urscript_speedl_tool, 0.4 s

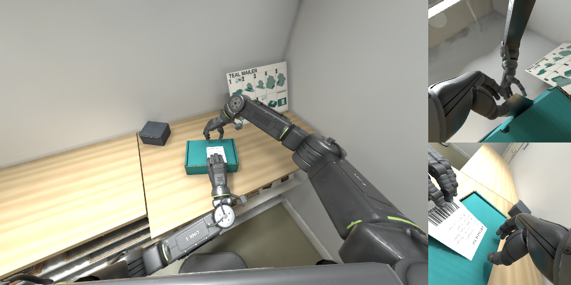R 0 475 451, 0 100 0, -100 0 1, 38, tips 12 14 105, 18 65 105, 4 63 106, -11 65 102, -23 67 92. L 15 470 328, -14 38 91, 6 93 -37, 18, tips 12 -24 104, 18 -54 105, 4 -54 105, -10 -54 102, -23 -57 91. Base. Head -3 48. Camera 1444, 0 74 67, 100 0 0

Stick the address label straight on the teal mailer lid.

speedl(in_tool([0.002, -0.002, -0.004, 0.00, 0.00, 0.00]), a=5) # right
rq_move(137) # right
set_thumb([0.000, 0.000, 0.000]) # right
set_index([0.000, 0.000, 0.000]) # right
set_middle([0.000, 0.000, 0.000]) # right
set_ring([0.000, 0.000, 0.000]) # right
set_little([0.000, 0.000, 0.000]) # right
speedl(in_tool([0.003, -0.016, 0.036, 0.00, 0.01, 0.01]), a=5) # left
rq_move(199) # left
set_thumb([0.003, 0.000, 0.000]) # left
set_index([0.000, 0.000, 0.000]) # left
set_middle([0.000, 0.000, 0.000]) # left
set_ring([0.000, 0.000, 0.000]) # left
set_little([0.000, 0.000, 0.000]) # left
set_base([0.000, 0.000, 0.000])
set_head([0.00, 0.00])
